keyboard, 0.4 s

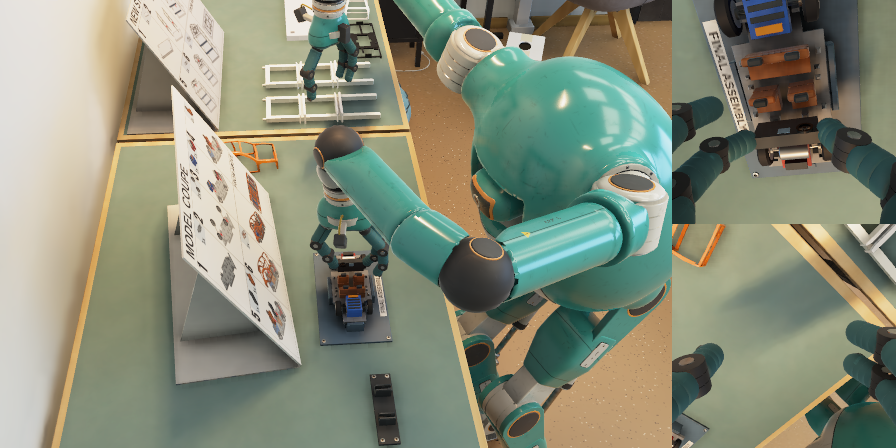R -7 829 1321, 0 100 0, 65 0 76, 78, tips 0 -48 146, 12 47 147, -12 47 146. L 33 941 947, 10 100 1, -98 9 17, 48, tips 0 29 146, 12 -46 147, -12 -25 147. Base. Camera 1002, 1 67 74, 100 -1 0

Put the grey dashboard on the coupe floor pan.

L> f3 s1 x14
